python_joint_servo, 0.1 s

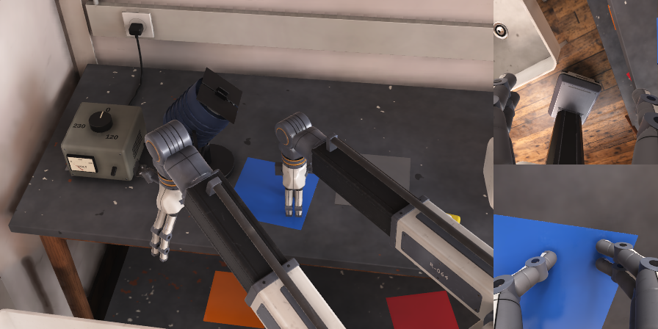R joints -1 87 231 0 -88 -137, 697 -152 17, -1 1 -100, -75 66 2, 44, tips 0 -31 145, 12 31 146, -12 31 146. L joints 2 110 181 0 -110 104, 615 189 259, 0 0 -100, 28 -96 0, 126, tips 0 75 145, 12 -74 147, -12 -74 147. Torso joints 664. Camera -282 581 1453, 59 -36 -73, -57 -82 -6
right.servo_j([-0.025, 1.523, 0.231, 0.008, -1.536, -2.393])
right.gripper.move(0.044)
right.move_thumb(0.000, -0.031, 0.145)
right.move_index(0.012, 0.031, 0.146)
right.move_middle(-0.012, 0.031, 0.146)
left.servo_j([0.034, 1.928, 0.181, 0.002, -1.926, 1.820])
left.gripper.move(0.126)
left.move_thumb(0.000, 0.075, 0.145)
left.move_index(0.012, -0.074, 0.147)
left.move_middle(-0.012, -0.074, 0.147)
torso.move(0.664)

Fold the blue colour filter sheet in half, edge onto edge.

right.servo_j([-0.054, 1.518, 0.214, 0.015, -1.538, -2.398])
right.gripper.move(0.042)
right.move_thumb(0.000, -0.029, 0.145)
